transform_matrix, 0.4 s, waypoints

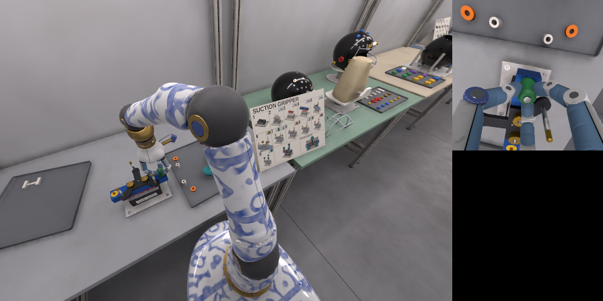R 478 138 124, 0 0 -100, -95 31 0, 15, tips 0 -16 145, 13 8 145, -13 7 145. Base. Head -30 47. Camera 9 111 657, 59 -34 -73, -50 -87 0
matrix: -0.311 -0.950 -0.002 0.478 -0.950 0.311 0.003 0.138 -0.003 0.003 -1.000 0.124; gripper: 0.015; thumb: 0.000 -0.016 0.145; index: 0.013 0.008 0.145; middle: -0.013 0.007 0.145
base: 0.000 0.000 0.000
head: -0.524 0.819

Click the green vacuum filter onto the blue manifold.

matrix: -0.311 -0.950 -0.003 0.478 -0.950 0.311 0.004 0.139 -0.002 0.004 -1.000 0.119; gripper: 0.001; thumb: 0.000 -0.008 0.141; index: 0.003 0.002 0.140; middle: -0.003 0.002 0.139
